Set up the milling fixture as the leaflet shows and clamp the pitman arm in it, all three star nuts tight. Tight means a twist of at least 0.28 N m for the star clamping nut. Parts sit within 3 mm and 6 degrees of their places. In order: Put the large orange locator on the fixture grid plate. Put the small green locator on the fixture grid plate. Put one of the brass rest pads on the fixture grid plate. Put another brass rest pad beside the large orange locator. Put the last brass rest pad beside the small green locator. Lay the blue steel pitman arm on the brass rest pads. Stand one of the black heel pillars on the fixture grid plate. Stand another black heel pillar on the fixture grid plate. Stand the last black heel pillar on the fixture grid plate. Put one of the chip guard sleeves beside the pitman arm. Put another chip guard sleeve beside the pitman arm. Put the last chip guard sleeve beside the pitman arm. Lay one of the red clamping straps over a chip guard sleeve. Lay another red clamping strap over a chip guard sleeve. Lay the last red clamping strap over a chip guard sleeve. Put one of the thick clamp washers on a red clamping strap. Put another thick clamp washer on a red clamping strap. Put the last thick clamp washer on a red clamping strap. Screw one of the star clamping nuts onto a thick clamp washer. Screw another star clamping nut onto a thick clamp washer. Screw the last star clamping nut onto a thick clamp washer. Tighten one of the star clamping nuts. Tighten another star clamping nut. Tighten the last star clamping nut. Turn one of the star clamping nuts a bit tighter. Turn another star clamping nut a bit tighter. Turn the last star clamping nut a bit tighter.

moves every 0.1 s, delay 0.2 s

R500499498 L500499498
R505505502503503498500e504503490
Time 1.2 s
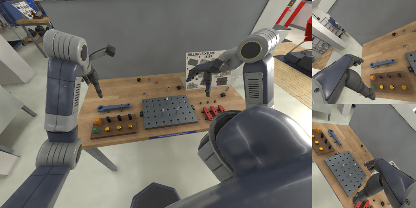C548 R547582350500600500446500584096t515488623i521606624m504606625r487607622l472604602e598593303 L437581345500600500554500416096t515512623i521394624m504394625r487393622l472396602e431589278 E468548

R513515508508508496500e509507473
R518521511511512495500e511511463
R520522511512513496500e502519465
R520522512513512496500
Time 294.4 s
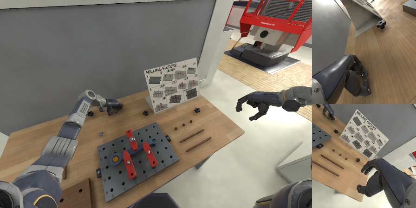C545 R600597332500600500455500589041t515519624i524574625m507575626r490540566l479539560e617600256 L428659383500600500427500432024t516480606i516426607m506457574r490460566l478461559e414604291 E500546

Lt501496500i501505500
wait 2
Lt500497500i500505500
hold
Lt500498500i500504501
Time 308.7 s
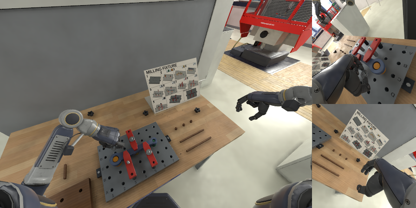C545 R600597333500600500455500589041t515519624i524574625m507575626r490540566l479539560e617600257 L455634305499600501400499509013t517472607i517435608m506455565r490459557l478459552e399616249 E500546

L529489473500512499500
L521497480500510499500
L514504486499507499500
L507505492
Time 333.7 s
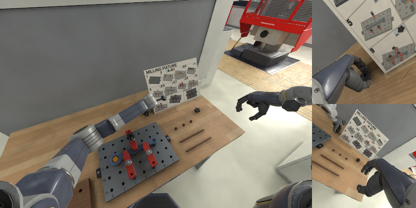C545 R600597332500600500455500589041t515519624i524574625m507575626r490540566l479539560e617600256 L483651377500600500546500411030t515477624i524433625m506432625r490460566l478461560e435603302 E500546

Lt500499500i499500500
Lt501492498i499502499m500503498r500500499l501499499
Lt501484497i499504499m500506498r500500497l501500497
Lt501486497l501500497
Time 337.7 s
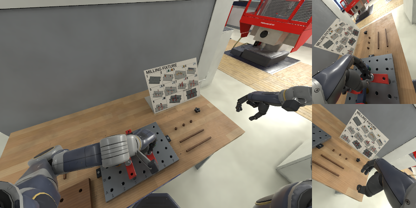C545 R600597332500600500455500589041t515519624i524574625m507575626r490540566l479539560e617600257 L493625304501600501448501415026t514475624i524436625m506433625r490457556l478458551e408609282 E500546

L499505499500503500500
L499504499500519500500t502489497
L499502499500535500500
L499502498500542500500t502486497i500504499m500507497
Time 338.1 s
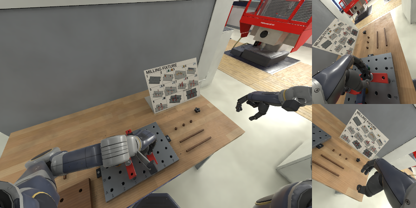C545 R600597332499600500455500589041t515519624i524574625m507575626r490540566l479539560e617600257 L493627304500600501438501422025t514475624i523436625m506434625r490457556l478458551e404607279 E500546

L500502498500543500500t500485497i499505499m500508497
L500501498500543500500t500483496i499506498m500509497
L499501498500544499500
L499500499499544499500
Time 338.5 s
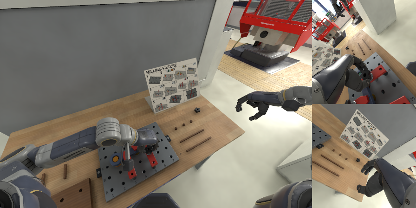C545 R600597333500600500455500589041t515519624i524574625m507575626r490540566l479539560e617600257 L493627304500600501404500474025t515475624i524436625m506434625r490457556l478458551e395596279 E500546

L500500499499541499500
L500500499500526499500
hold
L500500499500502500500
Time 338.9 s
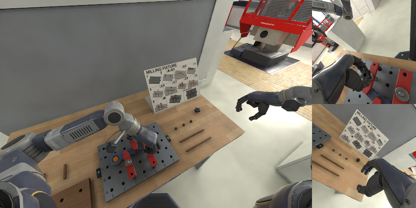C545 R600597332500600500455500589041t515519624i524574625m507575626r490540566l479539560e617600257 L493627303502600500404502527025t516475624i524436625m506434625r490457556l478458551e398591286 E500546

hold
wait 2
L500499499t499492498i500503499m500504498
Lt499500500i500501500m500501500
Lt500502500i500498500m500499500
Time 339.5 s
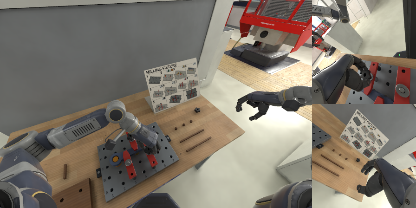C545 R600597332500600500455500589041t515519624i524574625m507575626r490540566l479539560e617600257 L493627303501600500404501529026t516475624i524436625m506433625r490457556l478458551e398591287 E500546

L500498499t500502500i500497500m500497500
L500497499t500503500i500496500m500496500
L500496499t499507500i500490500m500491500r500501502l500501501
L500490499t499511500i500488501m500489500r500502506l501503503
L500482498t499508500r500501504l500501504
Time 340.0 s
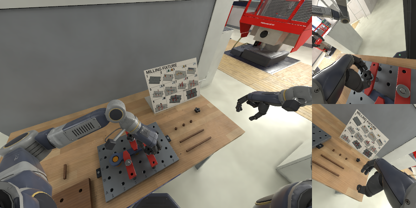C545 R600597332500600500455500589041t515519624i524574625m507575626r490540566l479539560e617600257 L494626303502600500404502529035t516480624i524431625m506428625r490458556l478458551e398591287 E500546

L499473498t499503500m500496500r501502504l501501503e499484509
L498469497i499498500r500501505l500499504
L498479497l501501504
L499492498l501501504
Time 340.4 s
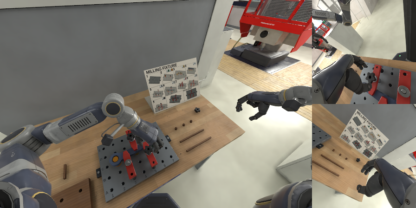C545 R600597332500600500455500589041t515519624i524574625m507575626r490540566l479539560e617599257 L493615303502600500404501529051t515487624i524421626m506420625r490460562l478460555e398585290 E500546

Lr500500502
Ll500500501
hold
B499496502
B499489507
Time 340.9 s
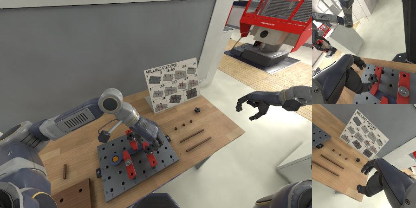C545 R600597332500600500455500589041t515519624i524574625m507575626r490540566l479539560e617599257 L493613303502600500404502529051t515487624i523420626m506420625r490460566l479461559e398584291 E500546

B498480512
B497472516
B495465520
B495459524
